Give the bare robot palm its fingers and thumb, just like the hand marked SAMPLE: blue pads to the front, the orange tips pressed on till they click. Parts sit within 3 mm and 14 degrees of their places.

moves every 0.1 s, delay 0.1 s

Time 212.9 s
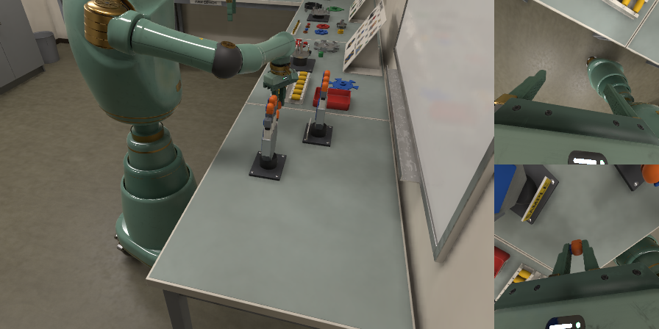C538 R529649529500600500429500430021e486584470 L482605645499600499492499400110e424575679

R497478488500481500500
R497478487499481500500
R497479487499481500500
R497480486500481501500
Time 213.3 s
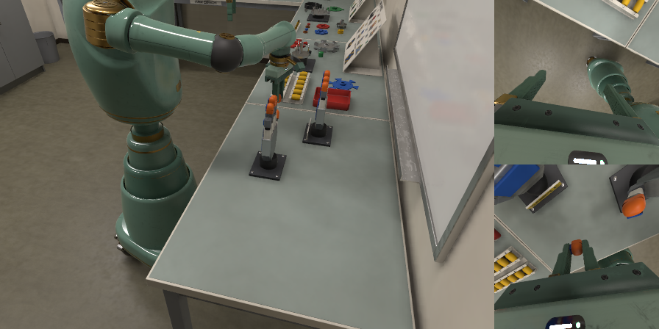C538 R527640524501600500451500413021e486576464 L482605645499600499492499400110e424575679

R497480485500481501500
R497480485500481500500
R496480485500481500500
R496481484499481500500
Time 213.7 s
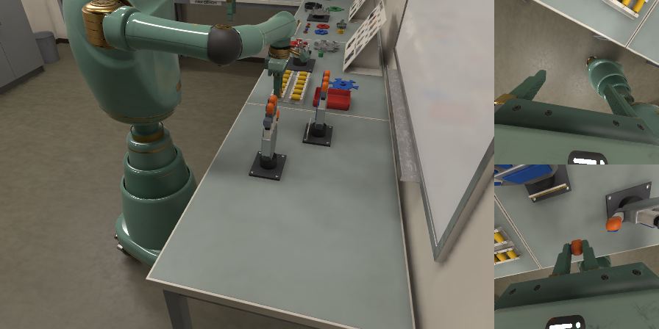C538 R526631518500600500478500402021e485569457 L482605645499600499492499400110e424575679

R496481483499481500500
R496482483500481500500
R496482483500481501500
R496482482500481501500
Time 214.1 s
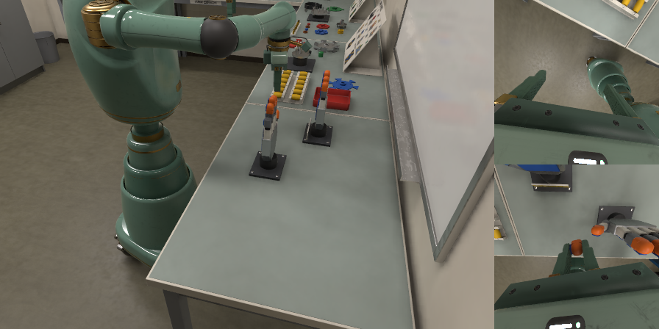C538 R525623511501600500507500400021e483563451 L482605645499600499492499400110e424575679

R496483482500481500500
R495484482499481500500
R496484481499481500500
R496484481500481500500
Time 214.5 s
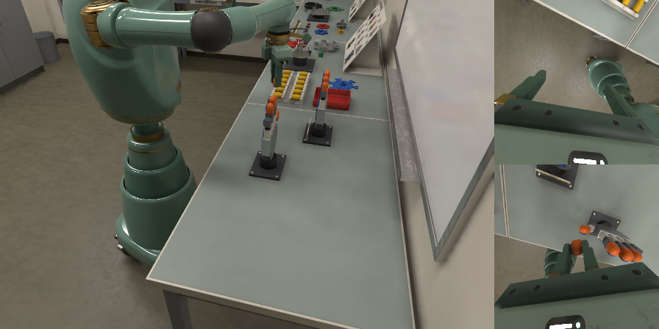C538 R523616503501600500535500406021e479557444 L482605645499600499492499400110e424575679

R495485480500481501500
R495486479499481501500
R495486479499481500500
R495488479500481500500
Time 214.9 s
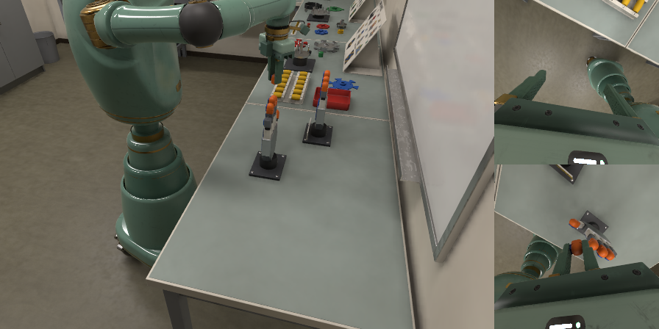C538 R521610494500600500560500420021e475552438 L482605645499600499492499400110e424575679

R495489478500481500500
R495491477500481500500
R495493477500481500500
R495496476499481501500
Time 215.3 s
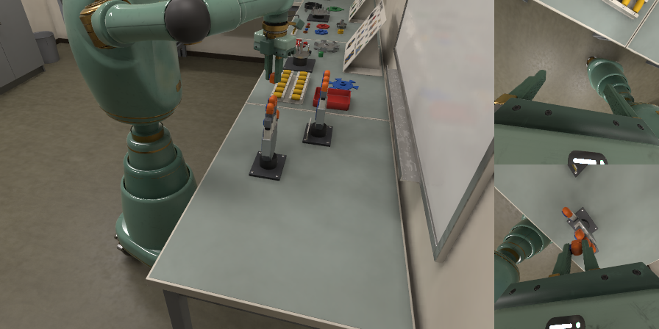C538 R519606485501600500580500440021e469549431 L482605645499600499492499400110e424575679

R494500475499481501500
R494505473500481500500
R494510472500482500500
R494515474500487500500
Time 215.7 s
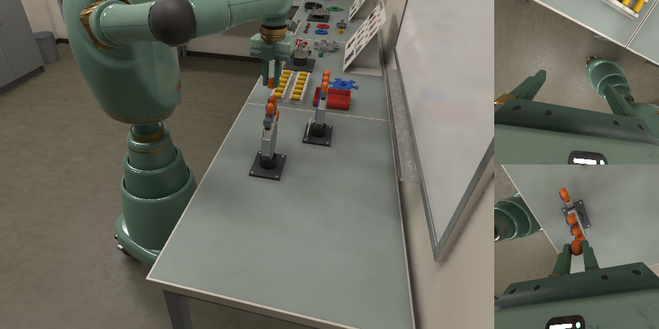C538 R517607474500600500594500465021e462550425 L482605645499600499492499400110e424575679

R495516479500492500500
R497510488
hold
R499500500499500500500
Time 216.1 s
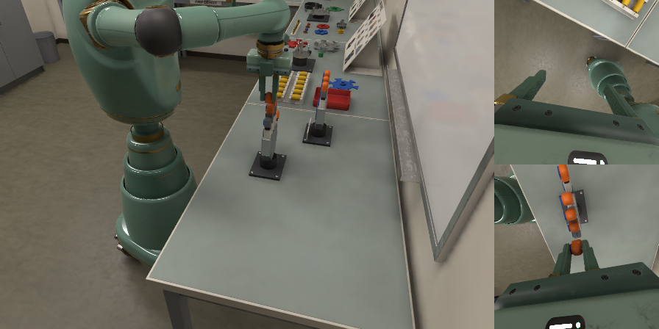C538 R515612466500600501597500475021e459552421 L482605645499600499492499400110e424575679

hold
hold
hold
hold
R500510500
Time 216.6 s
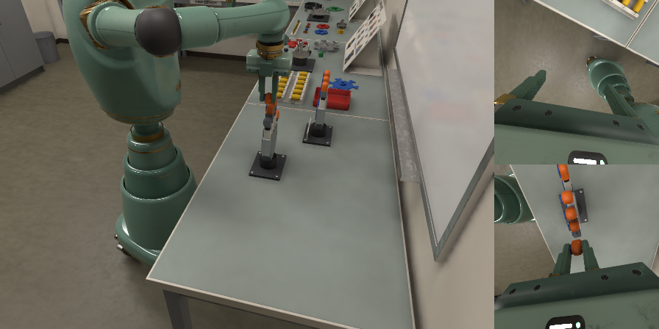C538 R515612466500600500597500475021e459552421 L482605645499600499492499400110e424575679

R500519500500501500500
R500522500
R500519500
R499516500
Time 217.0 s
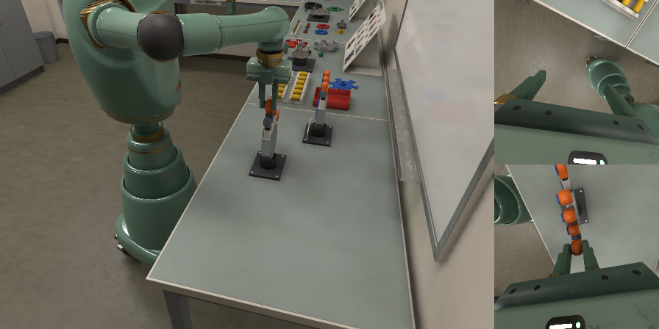C538 R515620466500600500597500474021e460556421 L482605645499600499492499400110e424575679

R499513500
R500508500
hold
hold
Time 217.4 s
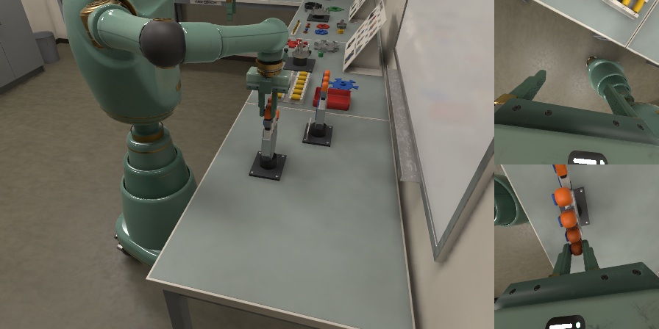C538 R515625466500600500597500474021e461558421 L482605645499600499492499400110e424575679

hold
R499502500
R499505500
R500506500
R500505500
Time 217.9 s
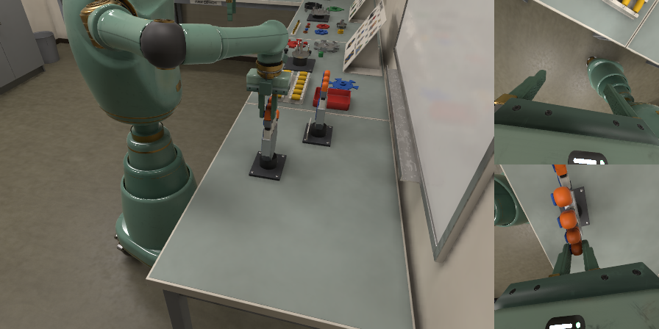C538 R515626466500600500597500474021e461559421 L482605645499600499492499400110e424575679

R499505500
R499505500500500501500
hold
hold
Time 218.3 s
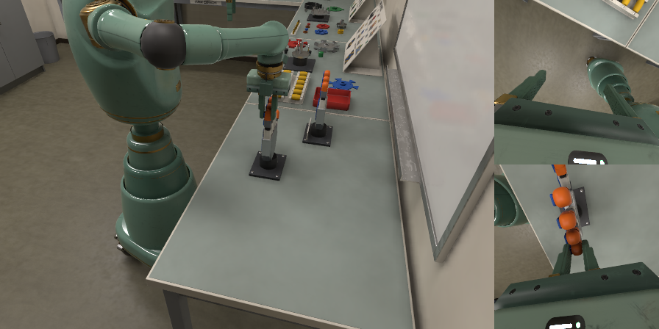C538 R515626466500600500597500474021e461559421 L482605645499600499492499400110e424575679

R499503500
R499501500
R499500500
R499499500
hold
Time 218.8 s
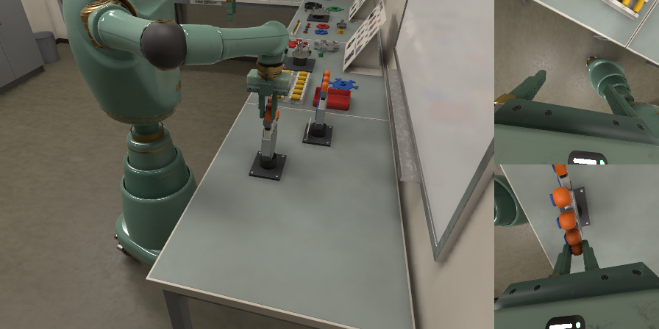C538 R515626467500600500597500474021e461559421 L482605645499600499492499400110e424575679

hold
R500499500500500500525
hold
hold
hold
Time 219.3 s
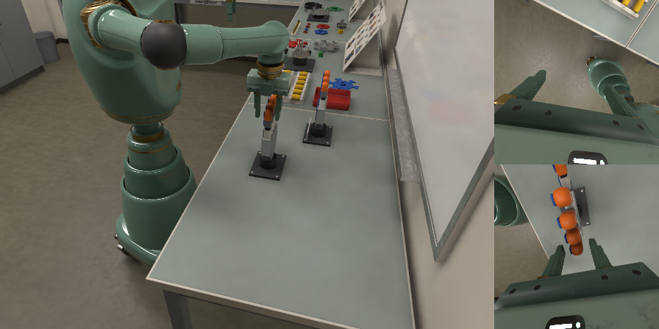C538 R515626467500600500597500474046e461559421 L482605645499600499492499400110e424575679

R500494500
R499483500
R497474501
R493468504
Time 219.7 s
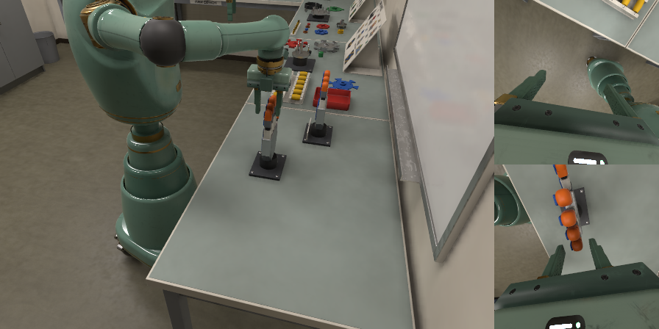C538 R515619467500600500597500474046e460556421 L482605645499600499492499400110e424575679

R484470512
R474476520
R467483525
R463488527
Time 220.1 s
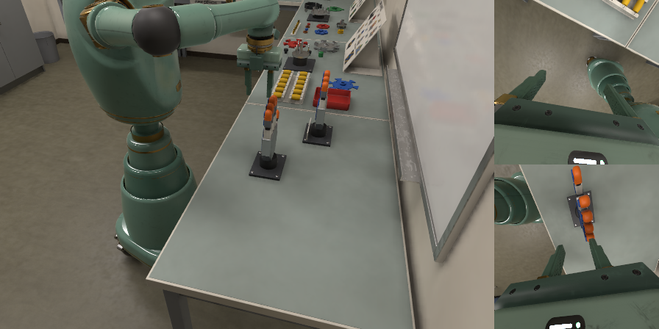C538 R505609474500600500597500474046e458551420 L482605645499600499492499400110e424575679

R462493529
R462495529
R466497526
R472498521
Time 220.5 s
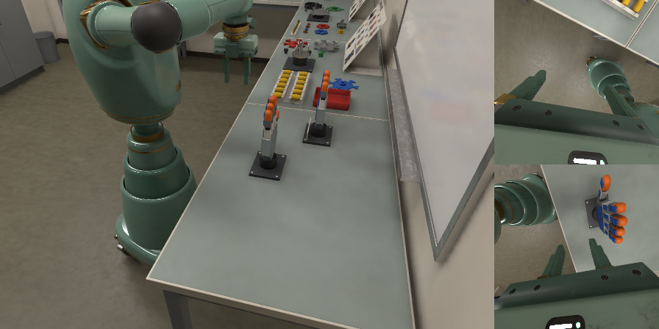C538 R490606486500600500597499474046e459550421 L482605645499600499492499400110e424575679

R481499514
hold
hold
hold
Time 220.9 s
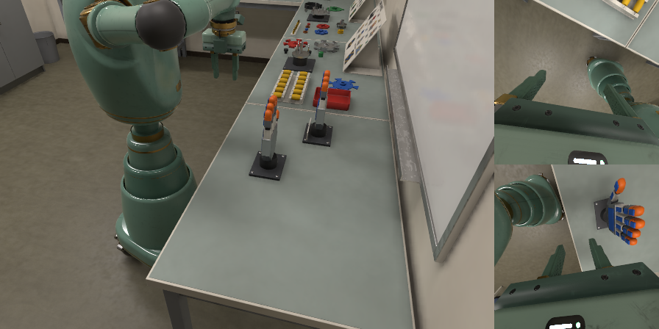C538 R485606490500600500597500474046e460549422 L482605645499600499492499400110e424575679

hold
R499500500
hold
hold
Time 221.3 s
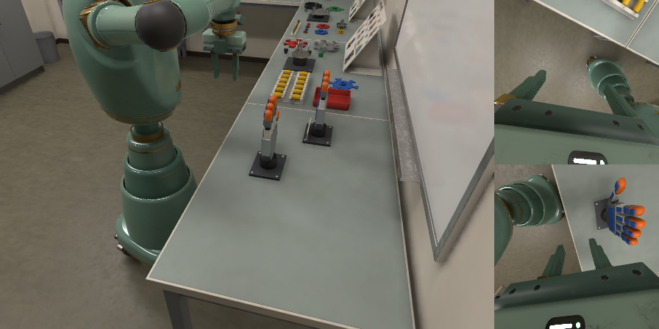C538 R485606490500600500597500474046e460550422 L482605645499600499492499400110e424575679

hold
hold
hold
hold
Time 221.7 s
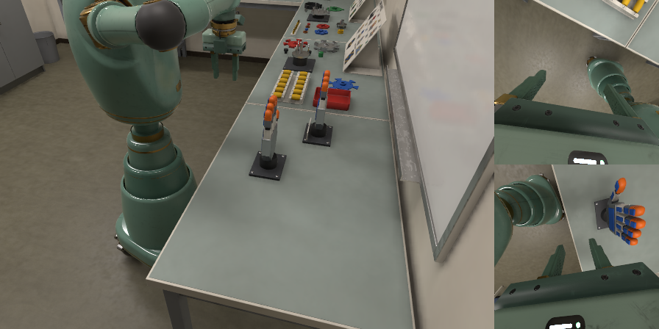C538 R485606489500600500597500474046e460550422 L482605645499600499492499400110e424575679

done
